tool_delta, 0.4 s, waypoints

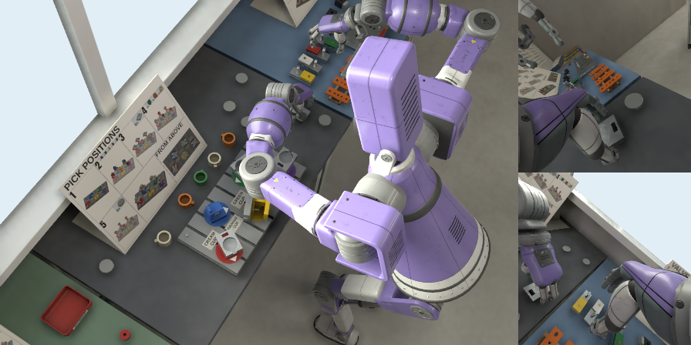R 241 1440 1180, 0 100 0, -93 0 36, 63, tips 15 8 125, 23 86 125, 6 86 126, -10 40 66. L 168 1598 1048, 0 100 0, -61 0 -80, 63, tips 15 -8 125, 23 -86 125, 7 -86 125, -10 -40 66. Base. Camera 1623, 2 89 46, 100 -2 0

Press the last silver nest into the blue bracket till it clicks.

R500500500500500499499t500500500i500500500m500501500r500500499 L499500507500500500501t500500500i500500500m500499500r500500500 B499500500
